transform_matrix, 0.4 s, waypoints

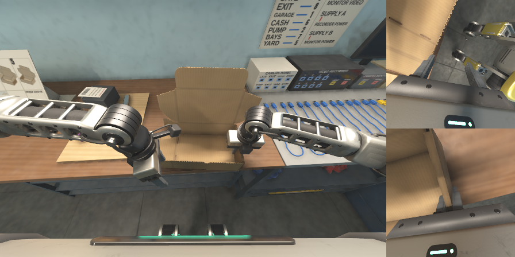R 369 -173 26, 10 -1 -99, -4 -100 0, 9. L 261 93 105, -4 -19 -98, -97 -22 9, 74. Base. Head 0 52. Camera 115 0 496, 62 0 -79, 0 -100 0
right matrix: 0.994 -0.043 0.100 0.369 -0.042 -0.999 -0.005 -0.173 0.100 0.001 -0.995 0.026; gripper: 0.009
left matrix: 0.236 -0.971 -0.044 0.261 -0.956 -0.223 -0.190 0.093 0.174 0.087 -0.981 0.105; gripper: 0.074
base: 0.000 0.000 0.000
head: -0.002 0.906

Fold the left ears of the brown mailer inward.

right matrix: 0.990 -0.097 0.100 0.366 -0.097 -0.995 -0.009 -0.193 0.100 0.000 -0.995 0.025; gripper: 0.000
left matrix: 0.227 -0.973 -0.045 0.262 -0.958 -0.215 -0.189 0.090 0.174 0.086 -0.981 0.105
base: -0.008 0.000 0.043
